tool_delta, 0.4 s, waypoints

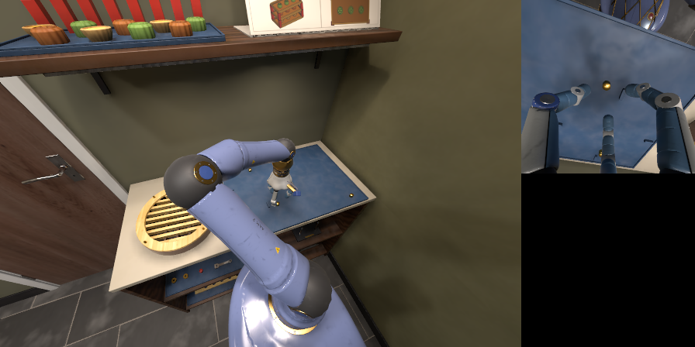R 74 604 435, 0 100 0, -99 0 -11, 58, tips 0 -37 147, 32 18 146, -32 19 146. Base. Camera 1531, 0 73 69, 100 0 0

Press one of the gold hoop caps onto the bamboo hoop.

R499496524500500503499t500500500i500500500m500500500 B500500500
